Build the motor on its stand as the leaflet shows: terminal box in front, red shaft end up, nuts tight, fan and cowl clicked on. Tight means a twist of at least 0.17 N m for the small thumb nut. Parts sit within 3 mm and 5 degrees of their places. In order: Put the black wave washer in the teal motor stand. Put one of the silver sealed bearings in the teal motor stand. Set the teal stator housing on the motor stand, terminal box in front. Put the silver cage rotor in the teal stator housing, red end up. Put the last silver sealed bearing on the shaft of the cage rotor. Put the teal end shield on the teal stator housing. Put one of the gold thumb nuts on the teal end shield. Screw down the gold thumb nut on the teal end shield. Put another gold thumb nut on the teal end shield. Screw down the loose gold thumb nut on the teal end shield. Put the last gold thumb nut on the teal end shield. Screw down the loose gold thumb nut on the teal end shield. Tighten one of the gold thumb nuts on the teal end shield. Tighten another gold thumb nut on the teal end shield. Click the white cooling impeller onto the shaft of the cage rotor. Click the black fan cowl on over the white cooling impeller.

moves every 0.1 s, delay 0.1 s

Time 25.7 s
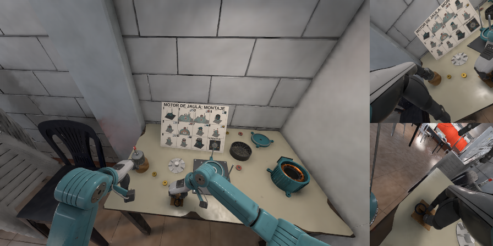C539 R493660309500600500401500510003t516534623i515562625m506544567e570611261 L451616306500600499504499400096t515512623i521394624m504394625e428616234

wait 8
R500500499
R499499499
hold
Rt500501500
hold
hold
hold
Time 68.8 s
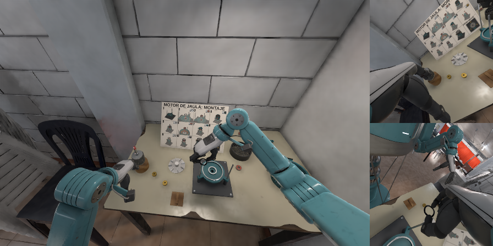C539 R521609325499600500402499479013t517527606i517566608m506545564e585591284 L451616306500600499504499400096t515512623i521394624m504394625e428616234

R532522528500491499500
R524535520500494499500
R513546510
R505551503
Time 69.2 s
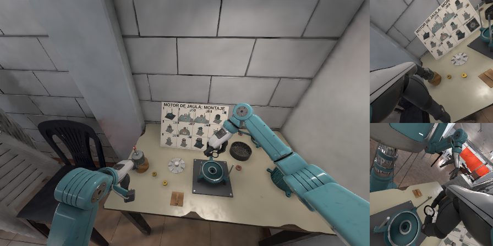C539 R536616335499600499406499465013t517527606i517566608m506545564e588585286 L452615304500600499504499400096t515512623i521394624m504394625e430615231

R501550500
R500545500501500500500
R500538499
R501530499
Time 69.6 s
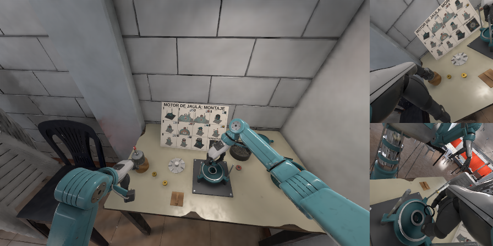C539 R536638338500600499406499465013t517527606i517566608m506545564e584590285 L451616306500600499504499400096t515512623i521394624m504394625e428616234

R500519500
R500511501
R500505500
R500502500
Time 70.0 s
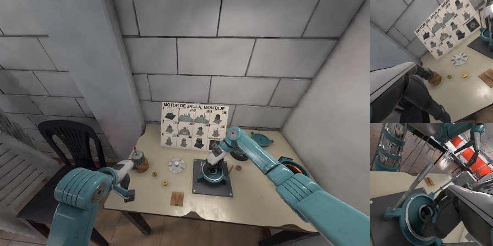C539 R537647337500600500406500465013t517527606i517566608m506545564e581592284 L451616306500600499504499400096t515512623i521394624m504394625e428616234

hold
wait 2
R500501500
R500503500
R500504500
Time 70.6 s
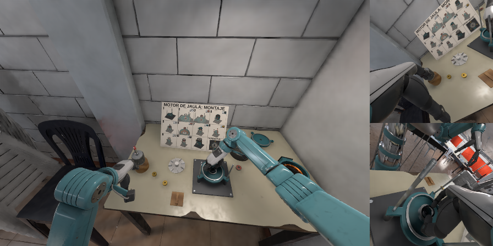C539 R537648337500600500406500465013t517527606i517566608m506545564e581592284 L451616306500600499504499400096t515512623i521394624m504394625e428616234

R500503501
hold
R500500500
hold
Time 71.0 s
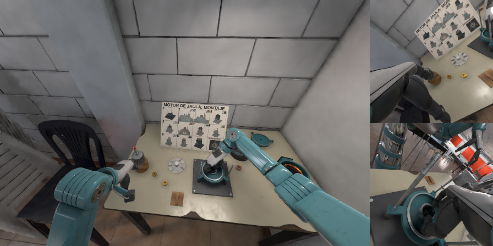C539 R537649338500600500406500465013t517527606i517566608m506545564e581592285 L451616306500600499504499400096t515512623i521394624m504394625e428616234

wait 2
Rt499500500i500498499
Rt501500500i500499500
Rt500499500i500501500
Rt500498500i500502500
Rt499497500i499503500
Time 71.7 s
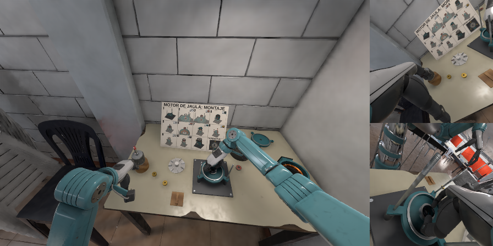C539 R537649338500600500406500465014t517526606i517566608m506545564e581592284 L451616306500600499504499400096t515512623i521394624m504394625e428616234

Rt499496500i499505500m500500501
Rt499495500i499507500m500499505
Rm500500506
Rm500500506
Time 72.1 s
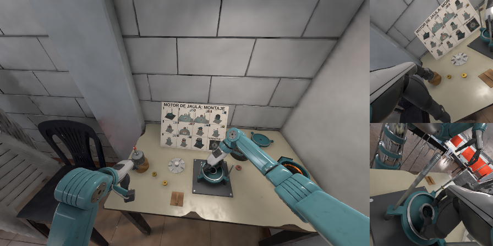C539 R537649338500600500406500465021t516522606i517571608m506544566e581592284 L451616306500600499504499400096t515512623i521394624m504394625e428616234

Rt500499500m500500505
Rm500499504
hold
hold
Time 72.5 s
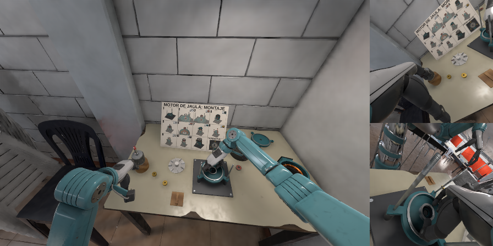C539 R537649338500600500406500465025t516519606i516574608m506543573e581592284 L451616306500600499504499400096t515512623i521394624m504394625e428616234

hold
R500496500
R500490500
R500488500
R500488500
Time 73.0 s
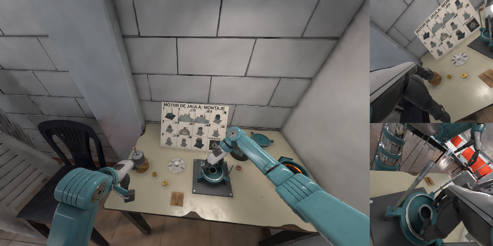C539 R537647337500600500406500465025t516519606i516574608m506543574e581592284 L451616306500600499504499400096t515512623i521394624m504394625e428616234

R501492500
R500496500
hold
hold
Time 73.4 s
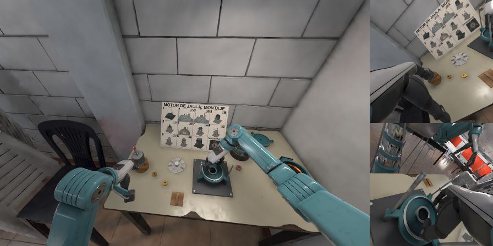C539 R537644337500600500406500465025t516519606i516574608m506543574e582592284 L451616306500600499504499400096t515512623i521394624m504394625e428616234

R500500500
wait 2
R500494501
R501485501
R501471500
R500460499
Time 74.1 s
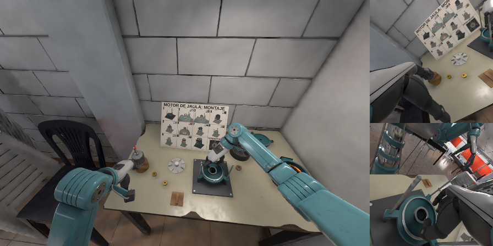C539 R537641338500600500406500465025t516519606i516574608m506543574e583591285 L451616306500600499504499400096t515512623i521394624m504394625e428616234

R500451500
R501448501
R503451501
R507458502t500498501i500502500e512480510
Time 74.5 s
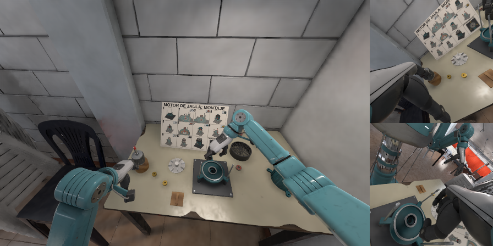C539 R537621338500600501406500465025t516519606i516574608m506543574e586587287 L451616306500600499504499400096t515512623i521394624m504394625e428616234

R512471504499505500500e516483505
R518483505499511500500t500498500i500502500
R523493507500516500500
R528499508500518500500
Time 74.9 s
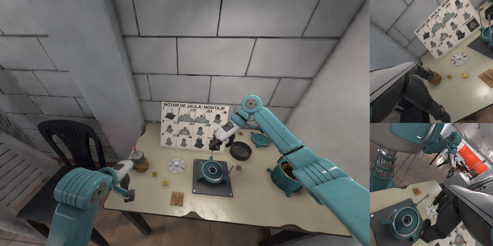C539 R543607337500600500404500472027t516517607i516576608m506543574e594579288 L452615304500600499504499400096t515512623i521394624m504394625e430615231

R530505508500519500500
R530510508500519500500
R529518508500518500500
R529525508500516500500
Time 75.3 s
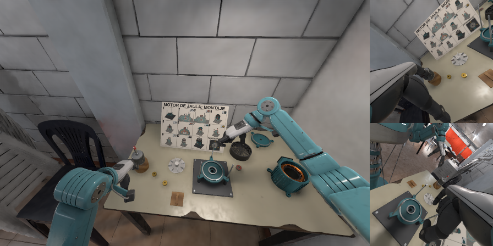C539 R555608341500600500400500499028t516517607i516577608m506543574e601580282 L452615304500600499504499400096t515512623i521394624m504394625e430615231

R529534508500516500500
R529542507501516500500
R528546507501516500500
R527547507500516499500
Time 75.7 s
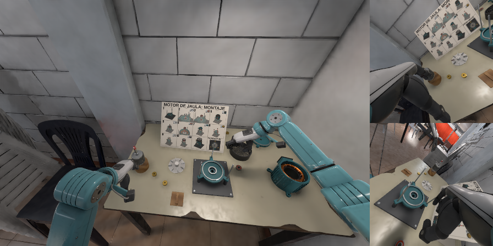C539 R567622344499600500403500523028t516517607i516577608m506543574e606584274 L452615304500600499504499400096t515512623i521394624m504394625e430615231

R524546507500515499500
R521543506501514499500
R514537504501509500500
R508530502
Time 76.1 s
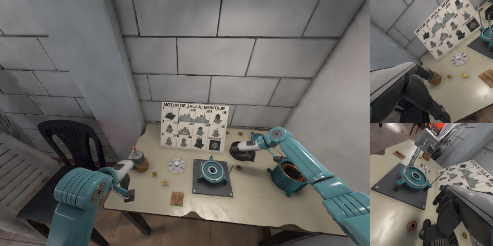C539 R578641347500600500410500544028t516517607i516577608m506543574e605589270 L452615304500600499504499400096t515512623i521394624m504394625e430615231

R502522501
R501513500500500499500
R500506500
hold
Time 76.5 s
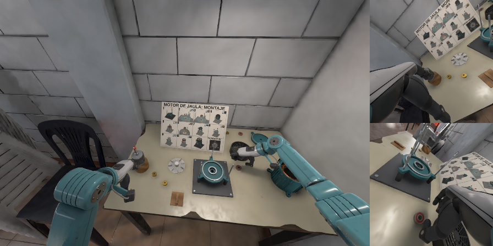C539 R580651348500600500411500546028t516517607i516577608m506543574e602591270 L452615303500600499504499400096t515512623i521394624m504394625e430615231

hold
hold
hold
R500505500
R500510500
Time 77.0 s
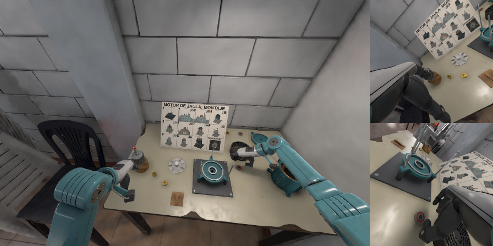C539 R580652348500600500411500546028t516517607i516577608m506543574e602591271 L452615304500600499504499400096t515512623i521394624m504394625e430615231

R500516499
R500521499501500500500
R500522499
R500519500
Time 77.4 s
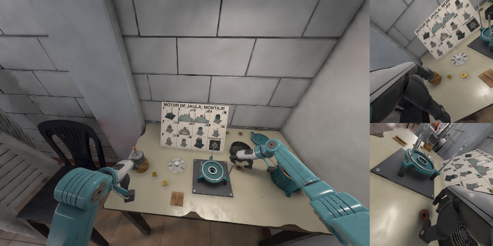C539 R580658348500600500411500546028t516517607i516577608m506543574e600592271 L452615304500600499504499400096t515512623i521394624m504394625e430615231

R500513500
R500508500
hold
hold
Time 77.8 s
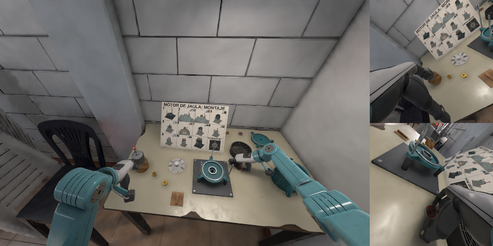C539 R580664347500600501411500546028t516517607i516577608m506543574e597593273 L452615303500600499504499400096t515512623i521394624m504394625e430615231

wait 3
Rt500505500i500495500
hold
Ri501495500
Rt501502500i501495500
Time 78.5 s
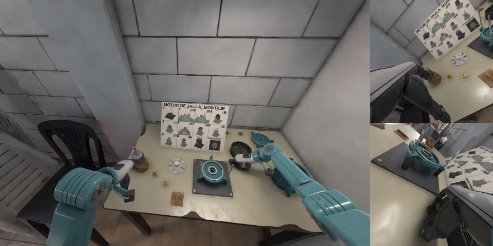C539 R580664347500600501411500546023t516520607i516573608m506543574e597593273 L452615304500600499504499400096t515512623i521394624m504394625e430615231

Rt501502500i501495500
Ri500495500
Rt500503500i500495500
Rt500499500i500499500
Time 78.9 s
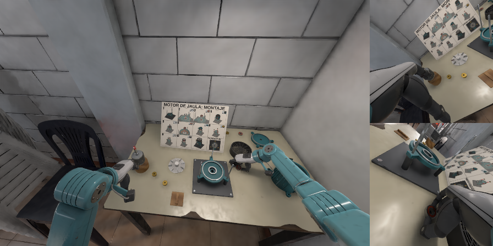C539 R580664347500600501411500546017t517523607i517567608m506543574e597593273 L452615304500600499504499400096t515512623i521394624m504394625e430615231

Rt500502499i501498499m500500499
Rt500505498i501496498m500500497
Rt500507498i501494497
Rm500500497
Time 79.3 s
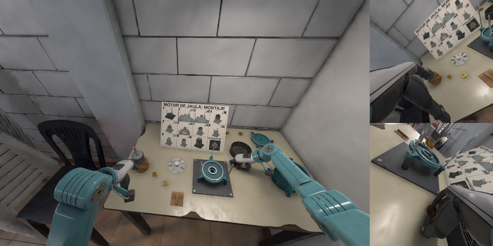C539 R580664347500600501411500546016t517524606i518566608m506543573e597593273 L452615304500600499504499400096t515512623i521394624m504394625e430615231

Rt500507498i501492497m500500497
Rm500500497
Rm500500497
Rm500500497
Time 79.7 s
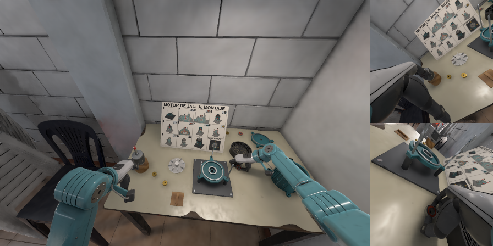C539 R580664347500600501411500546015t517525607i517567608m506543569e597593273 L452615304500600499504499400096t515512623i521394624m504394625e430615231

hold
Rm500500497
R500496500
R500490500
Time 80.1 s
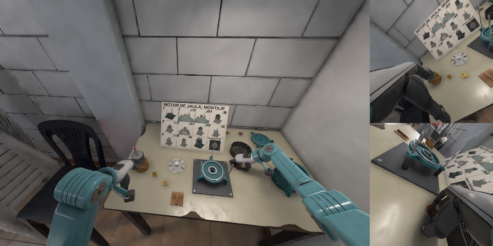C539 R580664347500600501411500546015t517525607i517567608m506543565e597593273 L452615304500600499504499400096t515512623i521394624m504394625e430615231

R500481500m500501498
R500472500
R498462500
R496454499
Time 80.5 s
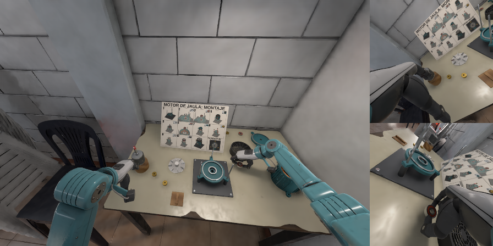C539 R580655347500600501411500546015t517525607i517567608m506544563e600592271 L452615304500600499504499400096t515512623i521394624m504394625e430615231

R490451497499495500500
R484452495499489501500
R478454494500485501500
R474456492500484500500
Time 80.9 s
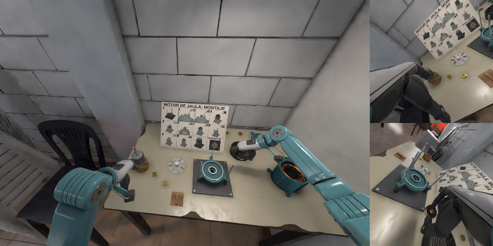C539 R573636348500600501407500538015t517525607i517567608m506544563e605590271 L451616306500600499504499400096t515512623i521394624m504394625e428616234

R472456492500484500500
R471458492499484501500
R471466492499484501500
R472474492499485500500
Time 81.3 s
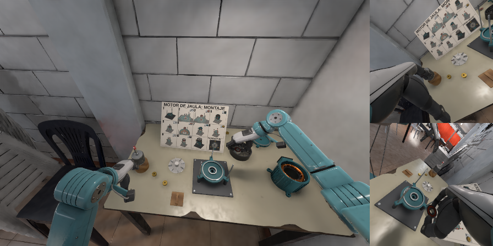C539 R562618344500600501401500515015t517525607i517567608m506544563e604585276 L451616306500600499504499400096t515512623i521394624m504394625e428616234

R473482492500484500500
R473489492500483500500
R471495492499482500500
R471499492499482500500
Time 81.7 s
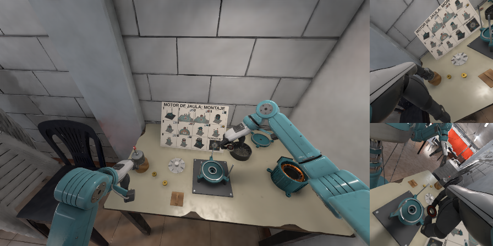C539 R550611340500600501400500491015t517525607i517567608m506544563e599583283 L451616306500600499504499400096t515512623i521394624m504394625e428616234

R473504493500481501500
R477509493500482501500
R481518495500489500500
R486527496500496500500
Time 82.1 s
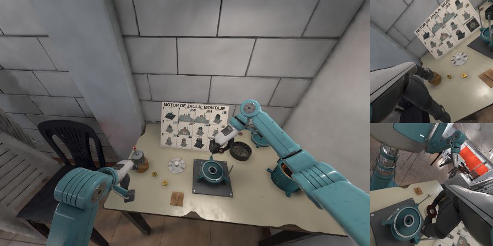C539 R540612336499600501406500465015t517525607i517567608m506544563e592582287 L452615304500600499504499400096t515512623i521394624m504394625e430615231

R492539497
R497547499
R499548500
R500543500
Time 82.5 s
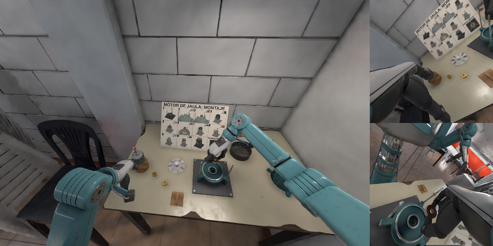C539 R536631337500600500407500464015t517525607i517567608m506544563e587588286 L451616306500600499504499400096t515512623i521394624m504394625e428616234

R501535500
R501527500
R500518500
R500510500
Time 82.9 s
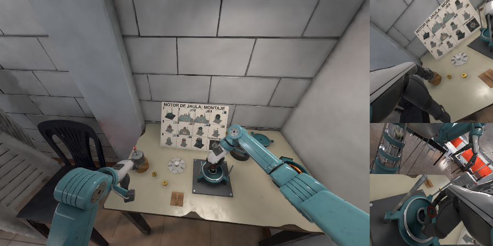C539 R537643335499600500407499464015t517525607i517567608m506544563e585590283 L452615304500600499504499400096t515512623i521394624m504394625e430615231

R500504500
hold
hold
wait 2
R501502501
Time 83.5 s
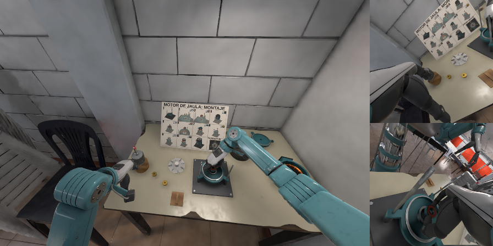C539 R537645335499600501407500464015t517525607i517567608m506544563e585591282 L452615304500600499504499400096t515512623i521394624m504394625e430615231

R501504501
R500504501
R500503500
hold
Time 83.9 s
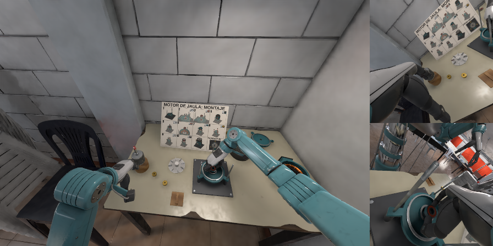C539 R538647335499600501407500464015t517525607i517567608m506544563e584591282 L452615304500600499504499400096t515512623i521394624m504394625e430615231

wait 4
R500501501
R499501501
R499502500
R499503500
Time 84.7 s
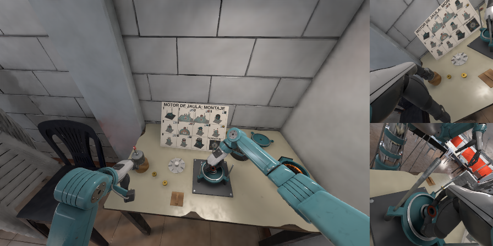C539 R538647335499600501407500464015t517525607i517567608m506544563e584591283 L452615304500600499504499400096t515512623i521394624m504394625e430615231

R500503500
R500502500
R500502500
R500503500
